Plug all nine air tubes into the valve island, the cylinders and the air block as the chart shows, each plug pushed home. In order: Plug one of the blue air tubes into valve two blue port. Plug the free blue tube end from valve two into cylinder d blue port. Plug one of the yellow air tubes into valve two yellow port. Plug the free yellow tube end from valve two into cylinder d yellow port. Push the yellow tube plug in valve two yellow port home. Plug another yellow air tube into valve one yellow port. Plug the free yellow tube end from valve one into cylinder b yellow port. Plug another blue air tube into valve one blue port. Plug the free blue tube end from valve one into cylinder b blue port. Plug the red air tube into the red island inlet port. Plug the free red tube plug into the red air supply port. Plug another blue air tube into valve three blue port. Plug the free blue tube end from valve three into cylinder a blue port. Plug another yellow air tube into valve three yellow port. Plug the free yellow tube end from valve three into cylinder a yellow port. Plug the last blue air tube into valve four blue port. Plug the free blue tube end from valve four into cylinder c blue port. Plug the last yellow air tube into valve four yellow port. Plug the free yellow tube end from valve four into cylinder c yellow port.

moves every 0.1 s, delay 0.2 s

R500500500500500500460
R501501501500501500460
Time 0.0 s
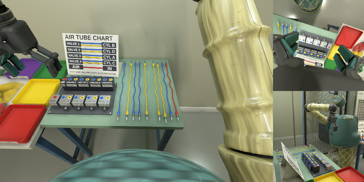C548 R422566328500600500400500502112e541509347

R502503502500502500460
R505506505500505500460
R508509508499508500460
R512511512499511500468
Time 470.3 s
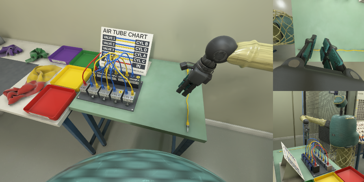C548 R559612352477597512550501586023e674551285

R523501524504515503500
R521501524505515503500
R519501523505514504500
R515501523505514504500
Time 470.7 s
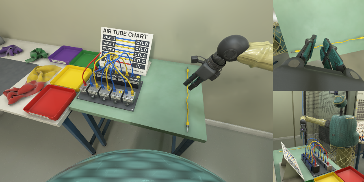C548 R569612362476594522569500573023e678556276

R512502523505514503500
R510504524506514503500
R509505524506514503500
R509506523507514503500
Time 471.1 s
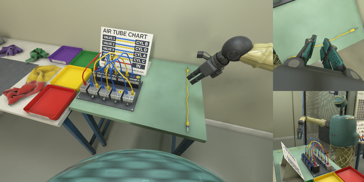C548 R576613373476591534583500557023e680558273

R508507523507514503500
R508507524508514503500
R508508525508514503500
R508509525508514502500e498507509
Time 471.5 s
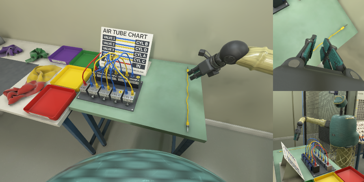C548 R581616383481586547593500538023e679559274

R508510525508513502500
R509511526509513501500
R510511526509513501500
R509512528509513501500
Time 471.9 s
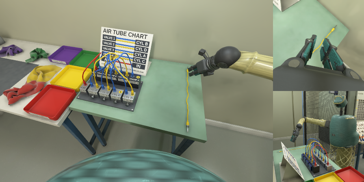C548 R585621395488579560598501518023e679562277

R508513530509513500500
R509515532509513499500
R510517533509512499500
R509518532508510499500
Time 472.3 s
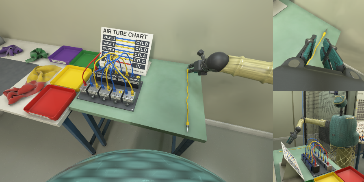C548 R589626407501571570600500499023e676563285

R509519531507509499500
R508520530506508499500
R507520528505507499500e488513523
R506518525505506499500
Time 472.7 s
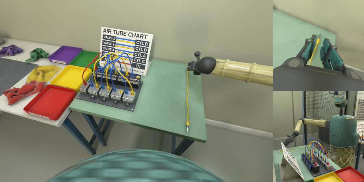C548 R594634422513563577599501483023e671566296

R504516522504505498500
R502511516503503499500
R499506510502502499500
hold
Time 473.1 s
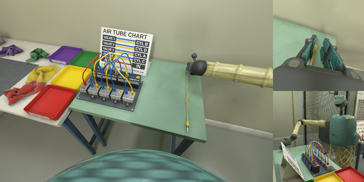C548 R597643432520558579597500475023e666571304

hold
hold
hold
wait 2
R499499500
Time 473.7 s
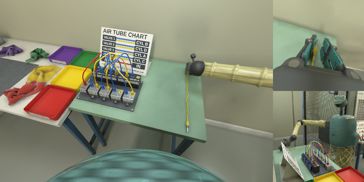C548 R597644434521557579597500474023e665572307

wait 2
R499500501
R499501501
R499503501
R500504502
R500504503
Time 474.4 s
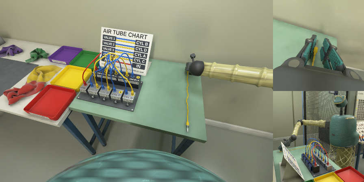C548 R597644434521557579597500474023e665572307

R499504503
R499505502
R499505502500499500500
R499505501
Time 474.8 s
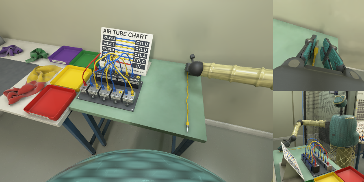C548 R597646435521557579597500474023e664573308

R500504500
R500504499
R500504500
R500504500
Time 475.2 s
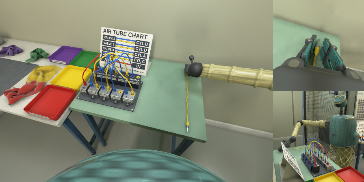C548 R597648436521557579597500475023e664573309

R499500500
R500500500
hold
hold
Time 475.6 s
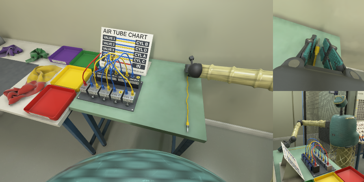C548 R597649436521557579597500475023e663574309

hold
hold
R500500500500500500490
R500500500500500500490
R500500500500500500477
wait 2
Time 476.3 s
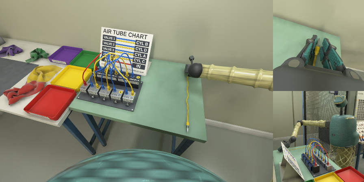C548 R597649436521557579597500475015e664574309

hold
R499495500499500500500
R499490499497500501500
R499480499495501502500
R499471500493501502500
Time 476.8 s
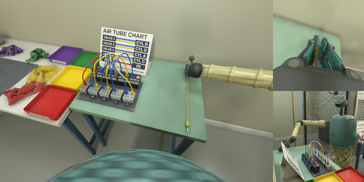C548 R597648436521558579597500475012e663573309

R497464498489502502500
R494462494486503503500
R491464491486504504500
R488468489486505505500
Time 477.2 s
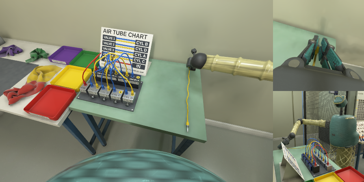C548 R597637435520566572596500473012e663566308

R486472488486507504500
R484475488487508504500e489486512
R483477489487508505500
R484479489487508505500
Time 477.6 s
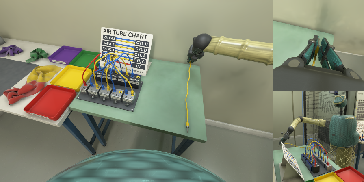C548 R592623431520581556594500466012e660556311

R484481489488508505500
R483484490488508506500
R482487489488509506500
R481490489489509506500
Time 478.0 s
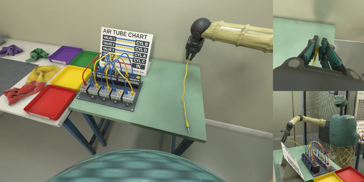C548 R586614426519591538589500455012e656551316

R480492489489509506500
R479494489489509507500
R478495490490509507500
R477494490491510507500
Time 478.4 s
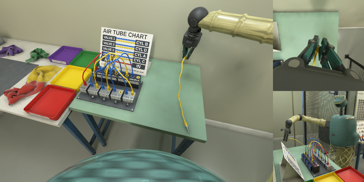C548 R578609421514597520583500444012e651547320

R476494489491510508500
R476495488491510508500e493505508
R477496489492510508500
R476498491492510509500
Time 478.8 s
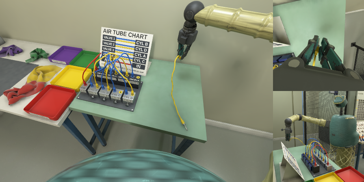C548 R568607416504600505574500432012e647546325

R474498491492510509500
R473500491493510509500
R473500491494510509500
R474501490494510509500
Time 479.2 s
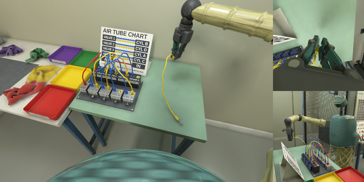C548 R558605412492599493562500422012e644548328

R474503490494510510500
R472506491494511510500e502514502
R472509492495511510500
R472512492496511510500
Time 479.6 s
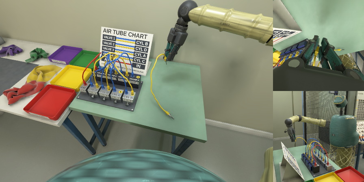C548 R546606408477596487550500413012e643550329

R471512492496510511500
R470511492497510510500
R469511492497510509500
R467512493498509509500
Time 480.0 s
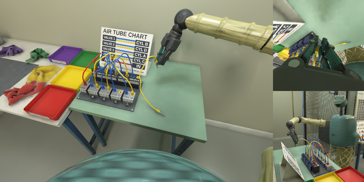C548 R534611404461591485535499406012e643557330

R466513494499507508500e496515506
R467514495499506507500
R470513495499505505500
R475513495500503503500
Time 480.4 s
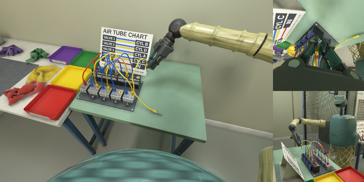C548 R520616401449585488523499403012e642562332

R484511497
R493510498500501501500
R499506499
hold
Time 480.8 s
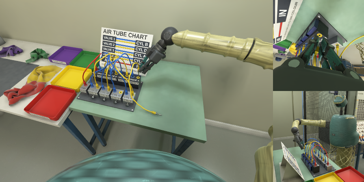C548 R509622400444582490518500402012e639565336

hold
hold
hold
hold
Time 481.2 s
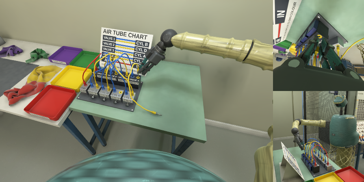C548 R509624399443582490517500401012e639566335

hold
hold
hold
hold
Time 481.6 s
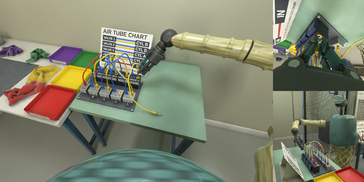C548 R509624399443582490517500401012e639566335

R499501500
R498503499501499500500
R498504499
R499503500
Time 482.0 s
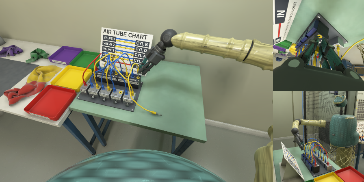C548 R509624399443582490517500401012e639566336

R500502500
R500502500
R500503500
R499503500
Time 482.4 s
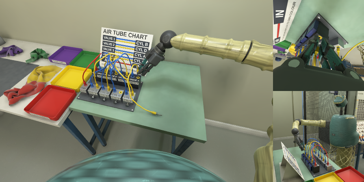C548 R508625399443582490518500402012e639567336

R499504499
R500504500
R499500500
hold
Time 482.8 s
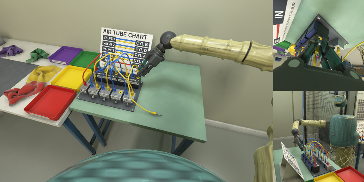C548 R508626399443582490518501402012e639567336

hold
hold
hold
R500500500
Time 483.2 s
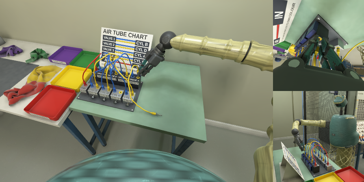C548 R509626399444582490518500402012e639567336

hold
R501500499
hold
R501500499
R500502499
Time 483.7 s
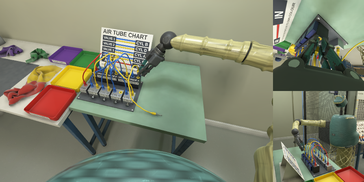C548 R509626399443582490518500402012e639567336

R500503499
R500504499
R500505499499500499500
R500505499
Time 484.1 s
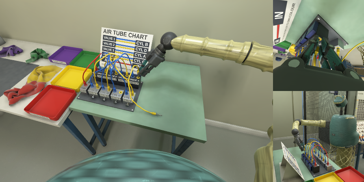C548 R509627399443582491518501402012e639567335

R499505499
R499505499
R500504499
hold
